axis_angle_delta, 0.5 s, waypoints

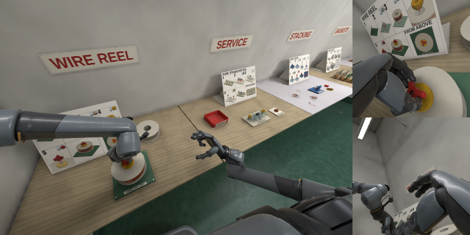R 397 -200 200, -1 100 1, 71 0 70, 72, tips 17 2 124, 28 91 125, 6 91 124, -13 40 66. L 474 131 131, -1 1 -100, -66 -75 0, 31, tips 17 -21 123, 26 -70 124, 6 -67 123, -13 -41 64. Base. Camera 130 -25 656, 71 -21 -67, -28 -96 0

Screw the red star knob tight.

right position: 0.0 0.1 0.0; rotation: -0.98 0.05 -0.21 0.1; gripper: 7.2; thumb: 0.0 -0.1 0.0; index: 0.0 0.0 0.0; middle: 0.0 0.0 0.0; ring: 0.0 0.0 0.0
left position: 0.3 -0.2 0.1; rotation: -0.01 0.01 -1.00 31.4; gripper: 1.4; thumb: 0.0 -2.4 -0.7; index: -0.1 1.2 -0.3; middle: 0.0 0.7 -0.2; ring: 0.0 0.0 -0.5
base: 0.0 0.0 0.0
